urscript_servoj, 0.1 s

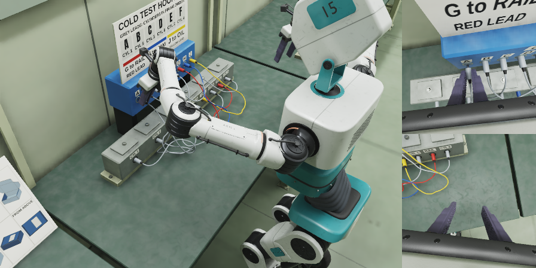R joints 119 74 -90 120 98 -103 59, 401 -348 261, 25 -6 -97, -23 -97 0, 64. L joints 109 34 -102 75 -94 75 -132, 661 232 224, 44 5 -90, 11 -99 0, 13. Torso joints 306. Base. Camera -230 967 1103, 47 -57 -68, -76 -65 1
servoj([2.0783, 1.2906, -1.5686, 2.0865, 1.7165, -1.7946, 1.0323]) # right
rq_move(127) # right
servoj([1.9056, 0.5866, -1.7829, 1.3033, -1.6326, 1.3090, -2.2999]) # left
rq_move(228) # left
set_torso([0.306])
set_base([0.000, 0.000, 0.0000])

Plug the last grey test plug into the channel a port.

rq_move(126) # right
servoj([1.9027, 0.5775, -1.7810, 1.2824, -1.6311, 1.3078, -2.3104]) # left
rq_move(254) # left
set_base([0.000, 0.000, 0.0002])
